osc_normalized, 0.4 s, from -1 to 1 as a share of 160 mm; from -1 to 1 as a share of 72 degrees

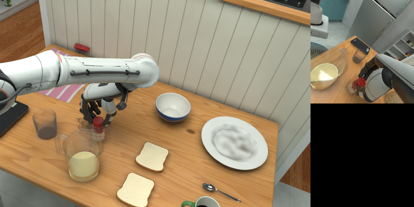R 284 -515 110, 0 0 -100, 69 72 0, 30, tips 22 41 176, 30 91 178, 6 92 178, -18 87 173, -39 90 155. Camera -394 -322 873, 63 -38 -68, -40 -91 14

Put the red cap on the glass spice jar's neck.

[0.002, 0.002, -0.058, -0.002, -0.001, -0.093, 0.79, 0.004, 0.042, -0.015, -0.005, -0.027, -0.008, 0.002, -0.009, -0.003, 0.000, -0.007, 0.000, -0.001, -0.006, 0.000]
